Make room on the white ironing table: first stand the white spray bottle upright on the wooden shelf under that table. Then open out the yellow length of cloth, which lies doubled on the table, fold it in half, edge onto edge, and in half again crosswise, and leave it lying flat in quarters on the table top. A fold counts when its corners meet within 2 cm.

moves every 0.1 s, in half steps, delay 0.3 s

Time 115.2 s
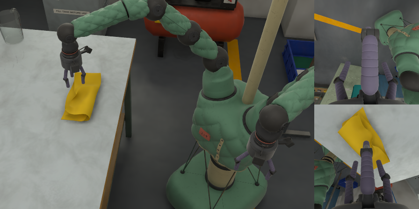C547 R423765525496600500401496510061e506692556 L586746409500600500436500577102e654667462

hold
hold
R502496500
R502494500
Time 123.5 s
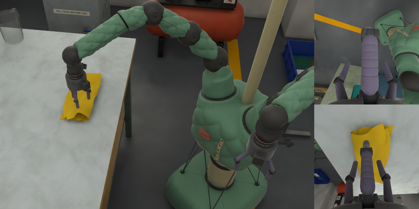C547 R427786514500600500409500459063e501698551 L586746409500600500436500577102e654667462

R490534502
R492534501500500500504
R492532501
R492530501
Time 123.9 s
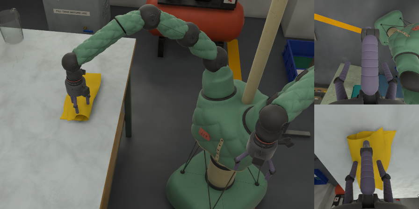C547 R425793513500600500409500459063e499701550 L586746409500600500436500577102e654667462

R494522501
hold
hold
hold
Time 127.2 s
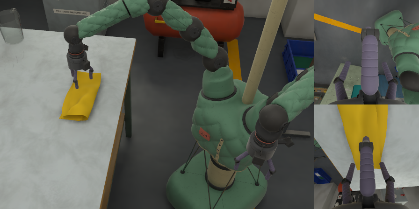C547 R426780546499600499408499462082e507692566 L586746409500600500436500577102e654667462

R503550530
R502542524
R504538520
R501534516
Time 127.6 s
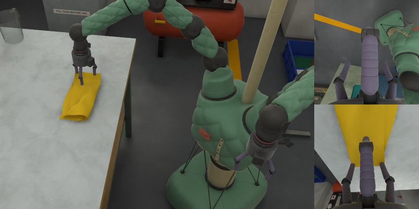C547 R427789555500600499409499459082e506694570 L586746409500600500436500577102e654667462

R501534514
R500532512
R500530510
R501520508
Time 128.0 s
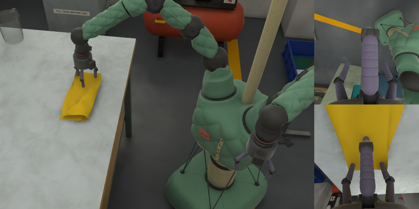C547 R427795558500600500409499459082e505696571 L586746409500600500436500577102e654667462

hold
R502502502
hold
hold
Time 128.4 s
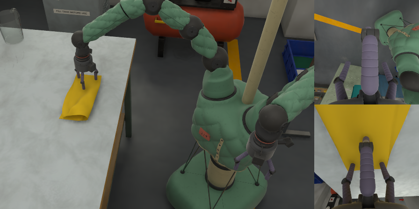C547 R426800559500600500409499459082e503698572 L586746409500600500436500577102e654667462

hold
hold
hold
hold
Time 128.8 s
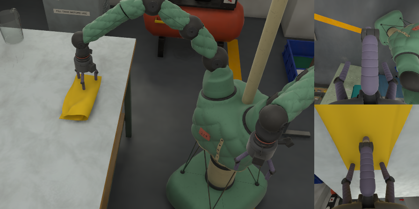C547 R426800559500600500409500459082e503698572 L586746409500600500436500577102e654667462

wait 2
R502476500
R503452504500500500504
R503416516500508500500
R506388531500518500510
R506368544500526500500
R507368550500530500500
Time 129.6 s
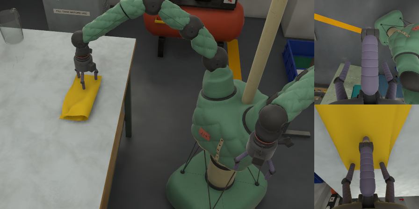C547 R426796559500600500409500459082e505696572 L586746409500600500436500577102e654667462

R507400537
R506440523500514500500
R504474509
hold
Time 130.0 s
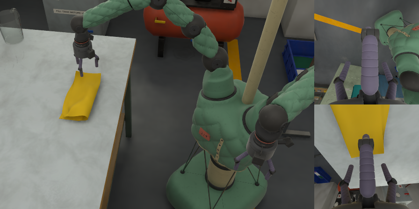C547 R427778566500600500404499472092e511690574 L586746409500600500436500577102e654667462

hold
hold
R500500467498516502496
R496502436497530507493
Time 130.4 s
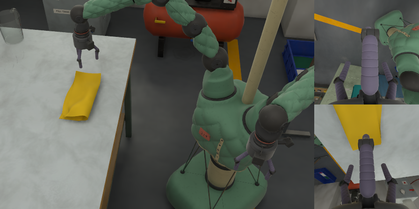C547 R427773568500600500403500476092e512689575 L586746409500600500436500577102e654667462

R495504407498544509500
R495504397498550511490
R497506395496552511500
R495506393496552511497
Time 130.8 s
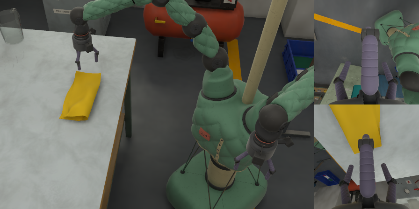C547 R426774559497600499400497491083e512689572 L586746409500600500436500577102e654667462

R495506395496552511500
R495506393496552511497
R495504393496552511500
R495506393496552511497
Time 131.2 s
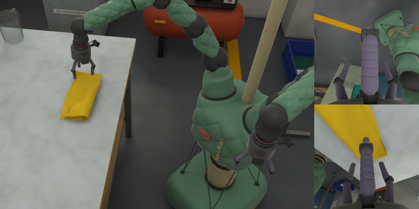C547 R425775544492600499402492516079e511688567 L586746409500600500436500577102e654667462

R495508397496552511500
R496512399496550511500
R497524409496538511500
R497538419498526509500
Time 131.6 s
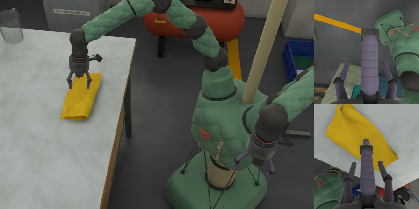C547 R424777526485599501412486546073e510689560 L586746409500600500436500577102e654667462

R498552435498514509500
R498560447499506508500
R496556466
R494550481
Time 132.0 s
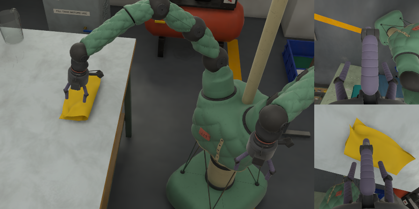C547 R424782514482598503420484558072e507692553 L586746409500600500436500577102e654667462

R493542493
R490538500
R492536501
R492536501500500498500
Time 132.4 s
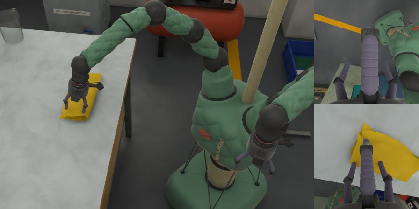C547 R422791510479598503421481558073e504696550 L586746409500600500436500577102e654667462

R494528503498500488500
R496520503498500478497
R498514502496500468500
R500510500496500466500
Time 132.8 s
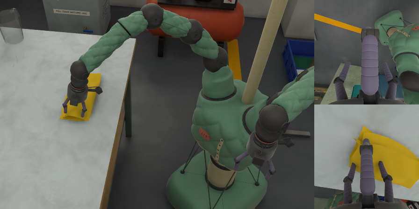C547 R421797510481598503421483558072e501700549 L586746409500600500436500577102e654667462

R502506500495500474508
R502502500497500484490
R502500500499500494505
hold
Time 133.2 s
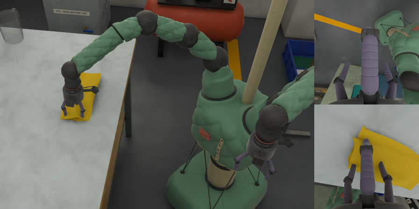C547 R420799510497600501419497559070e496707546 L586746409500600500436500577102e654667462

hold
hold
R502498502500500500497
hold
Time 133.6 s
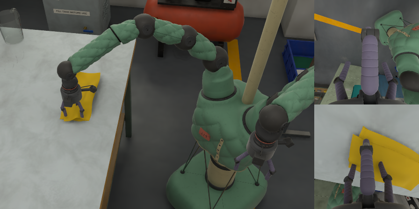C547 R420799510500600501419500559075e495708546 L586746409500600500436500577102e654667462

hold
R502498502500500500495
hold
hold
R502498500
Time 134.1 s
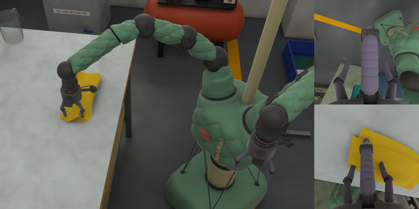C547 R420799510500600501419500559070e495708546 L586746409500600500436500577102e654667462

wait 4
R502494500506500509500
R504490499511500518500
R504486499517500527500
R504484499522502531490
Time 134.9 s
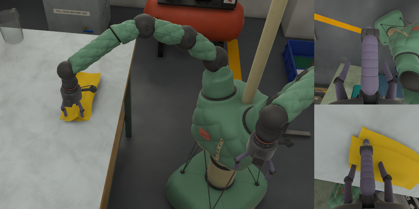C547 R420799510498600502419498559070e495708546 L586746409500600500436500577102e654667462

R508484497524502528500
R511484494525502526490
R514488487524496518500
R512490488522490510490
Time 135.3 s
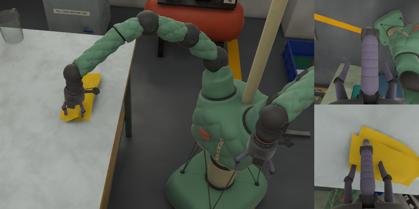C547 R421797510484598513421479558067e499703545 L586746409500600500436500577102e654667462

R510494490
R505496495510492500497
R502500500504496487500
R500506500499498474500
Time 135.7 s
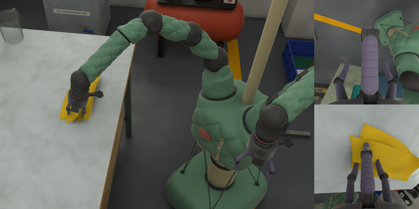C547 R423796508478595522421469553052e501701541 L586746409500600500436500577102e654667462

R496508501495500462500
R496508501495500460500
R500506500496500468500
R502502502497500482506
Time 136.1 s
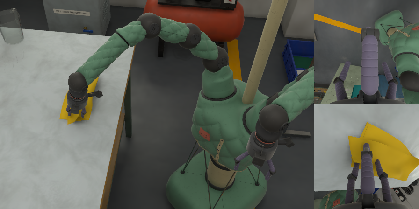C547 R423797508487596523417477551050e498705539 L586746409500600500436500577102e654667462

R500500502499502492500
R499500504500504498511
R497502507500506500500
R498502509500508500516
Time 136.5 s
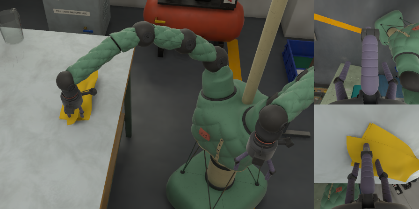C547 R422797508500598521415489552050e494711538 L586746409500600500436500577102e654667462

R496500509500508500500
R496500509500510500505
R496500509500510500500
R496500509500508500506
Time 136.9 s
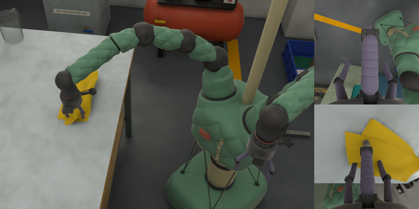C547 R422798509501598521417489555066e494712538 L586746409500600500436500577102e654667462

R496500511500508500500
R496500511500506500500
hold
R501500504
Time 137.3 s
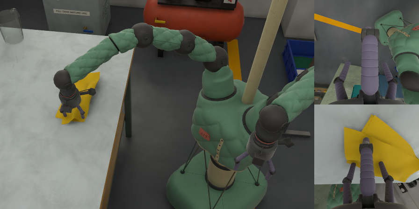C547 R421798510502598521420489558077e493714538 L586746409500600500436500577102e654667462

hold
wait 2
R502476502
R502454502
R503438504500496500500
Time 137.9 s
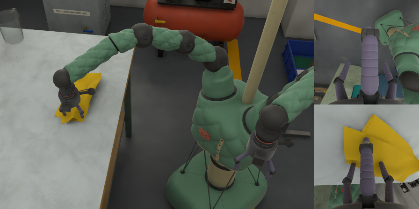C547 R420798511502598521421489560078e493714538 L586746409500600500436500577102e654667462

R503436504500490500503
R503448508502476500500
R502462512502464502505
R503474516502454502500
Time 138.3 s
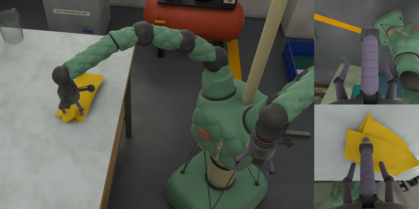C547 R420790511502598521419489558078e494711539 L586746409500600500436500577102e654667462

R503478518500450502500
R503478518502448502500
R503480516502448502504
R503480516502448502500
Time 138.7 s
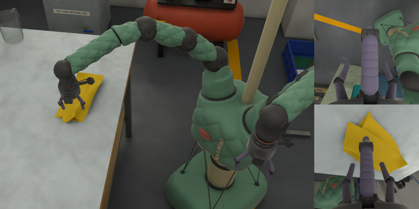C547 R420787513497598522409488540082e497706541 L586746409500600500436500577102e654667462

R505480515502448500500
R503480518500448500503
R503480518500446502505
R503480518500446502500
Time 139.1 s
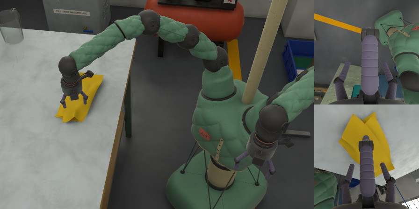C547 R420784515490597521402488513086e500701544 L586746409500600500436500577102e654667462

R503480516502448502500
R505480515502448502500
R505482515502448502504
R505480515502448502500
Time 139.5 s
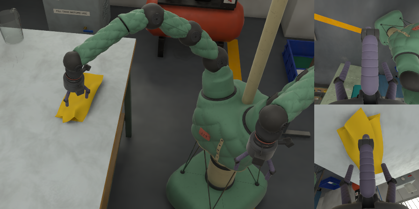C547 R421781518484597517403487481091e503696548 L586746409500600500436500577102e654667462

R503480516502448502500
R503480516500448502500
R505480515500448500504
R505480515500448500500
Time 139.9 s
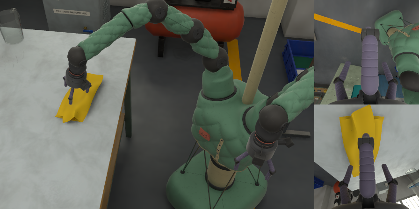C547 R421779520479597513412487454095e507692552 L586746409500600500436500577102e654667462

R505480515502448502500
R503480516502448502500
R505480515502450502500
R504484511500464502500
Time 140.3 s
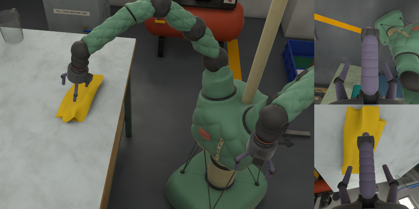C547 R421777522476597507426487434100e510689556 L586746409500600500436500577102e654667462

hold
R503494504500492500500
hold
hold
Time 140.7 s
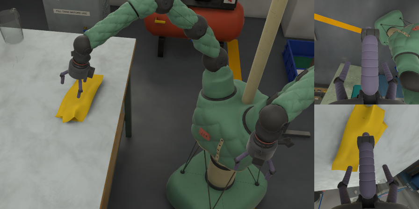C547 R422775524474596503442487419099e512687559 L586746409500600500436500577102e654667462

hold
R476524511499504492500
R449552522497506482500
R430580531495508474500
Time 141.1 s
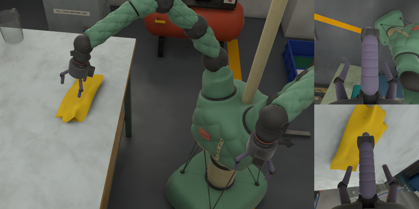C547 R422775524474597502443487419100e512687559 L586746409500600500436500577102e654667462

R429594531495508474500
R447600524497506482500
R470602516
R489584508
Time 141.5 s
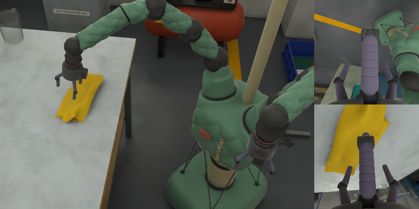C547 R411787529487599501439493421100e501699556 L586746409500600500436500577102e654667462

R498562502
R500534502
R502516500500504500500
R504504501500516500500
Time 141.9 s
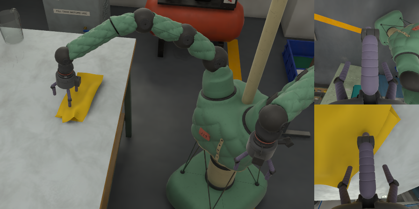C547 R409799530489599501438494422100e494709555 L586746409500600500436500577102e654667462

R509502502500532500500
R511502502500544500500
R513502502500550500500
R513502502500552500500
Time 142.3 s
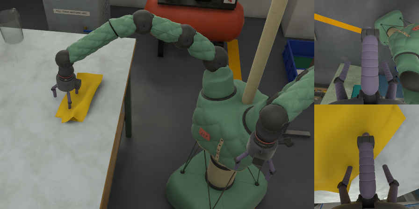C547 R409801530490599503431495428100e493710555 L586746409500600500436500577102e654667462

R513502504500554500500
R513502504500554500500
R511500504500554502500
R511500504500554502500
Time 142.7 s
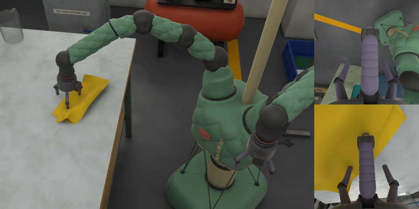C547 R410801531491599505416495446100e493710554 L586746409500600500436500577102e654667462

R511500504500554502500
R513502504500554500500
R513502504500554500500
R513502502500554500500
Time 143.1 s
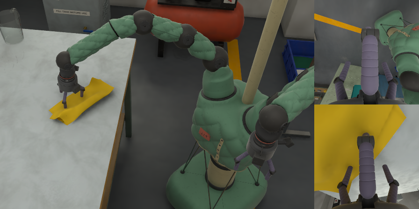C547 R411801532493599508403495475100e494709554 L586746409500600500436500577102e654667462

R513502502500556500500
R513502502500556500500
R513502504500554502500
R513502504500554502500
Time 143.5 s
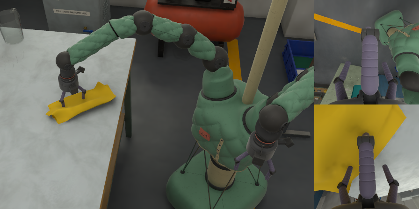C547 R413801532495599509400495500100e494710554 L586746409500600500436500577102e654667462

R513502504500554500500
R513502502500554500500
R514502501500554500500
R514500501500554500500
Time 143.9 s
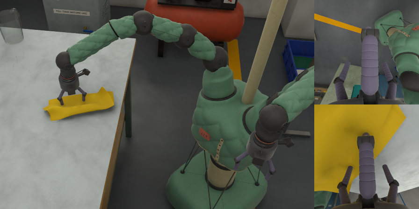C547 R414801533497599510404495529100e494710554 L586746409500600500436500577102e654667462

R518500501502554500500
R520500498502554500500
R524500496502554500500
R527502493500554500500
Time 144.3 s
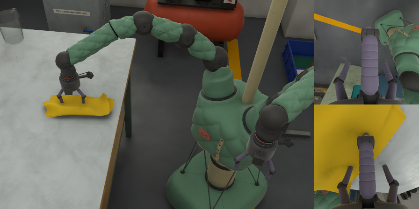C547 R416801533501599510418495557100e493710554 L586746409500600500436500577102e654667462

R529502493500554500500
R533502490500554500500
R536500487502554500500
R538500485502554500500
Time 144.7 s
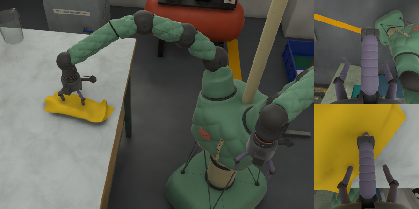C547 R420801532504599509438495578099e494709554 L586746409500600500436500577102e654667462

R542500484502554500500
R541500482500554500500
R543500482500554498500
R541500482500554498500
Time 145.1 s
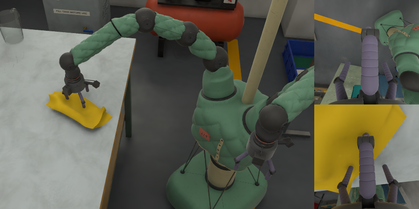C547 R424801530506599509459494591099e496706554 L586746409500600500436500577102e654667462

R542500484500554498500
R542500484500554498500
R544500484502554498500
R543500482502554498500
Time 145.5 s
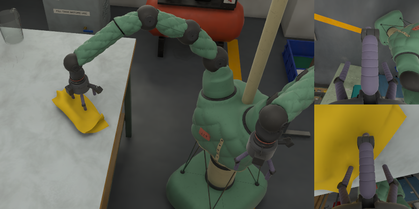C547 R430801527508600506490495599099e499703555 L586746409500600500436500577102e654667462

R547500481502554498500
R555500480500552500500
R565502478500550500500e523468506
R579500477500546498500e530460509
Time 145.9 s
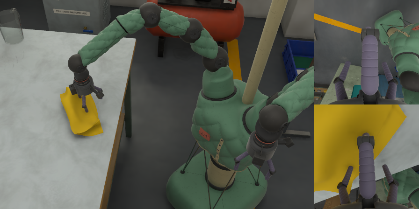C547 R436801525510599504519494598099e501701555 L586746409500600500436500577102e654667462

R593500475500544498500
R603500475500542498500
R609500474500538498500
R604502479502526498500
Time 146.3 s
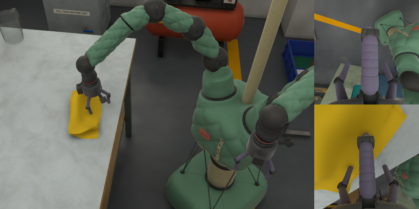C547 R448801521510600501543495590100e506695557 L586746409500600500436500577102e654667462

R597502484
R590502490502506498500
R582502491
R562502495
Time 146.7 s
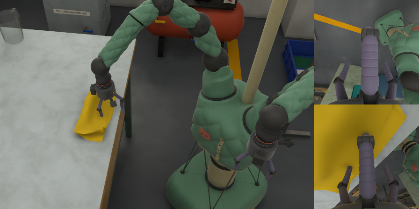C547 R461801518509600500554495584100e513688559 L586746409500600500436500577102e654667462

hold
hold
hold
hold
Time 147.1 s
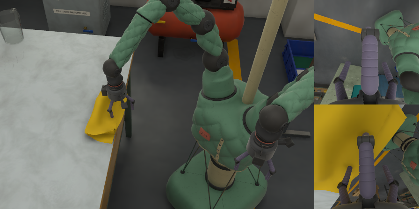C547 R471801517509600499556495583100e518685560 L586746409500600500436500577102e653667462

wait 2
R506456501
R508418501502496498497
R506408501504484501496
R509428502507472505500
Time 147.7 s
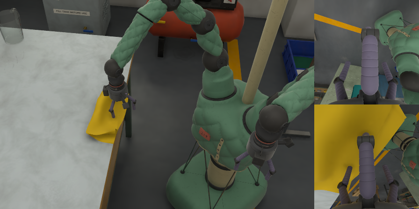C547 R472799517510599500555495583099e519684560 L586746409500600500436500577102e654667462

R511460502511460506500
R511478502514454508493
R511486502514450508500
R511488504514450510497
